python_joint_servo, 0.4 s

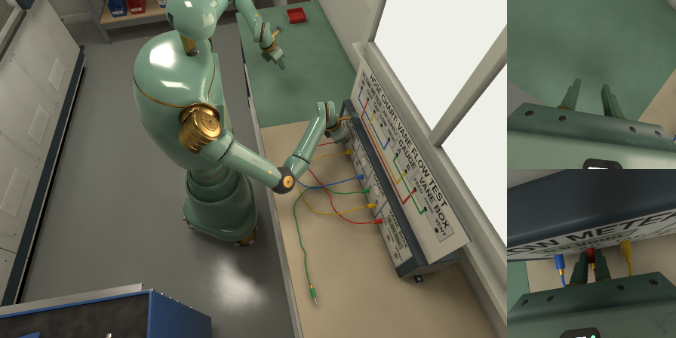R joints 54 21 -50 94 60 -107 81, 598 -130 877, 50 1 -87, 1 -100 -1, 14. L joints 114 64 -113 140 94 -101 135, 413 282 969, 38 18 -91, 42 -91 0, 38. Torso joints 303. Base. Camera 200 -803 1813, 1 54 -84, 99 -14 -8
right.servo_j([0.941, 0.372, -0.866, 1.645, 1.041, -1.860, 1.413])
right.gripper.move(0.014)
left.servo_j([1.994, 1.118, -1.975, 2.446, 1.642, -1.769, 2.356])
left.gripper.move(0.038)
torso.move(0.303)
base.move(0.000, 0.000, 0.000)

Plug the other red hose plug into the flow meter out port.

right.servo_j([0.942, 0.373, -0.865, 1.646, 1.043, -1.862, 1.412])
right.gripper.move(0.038)
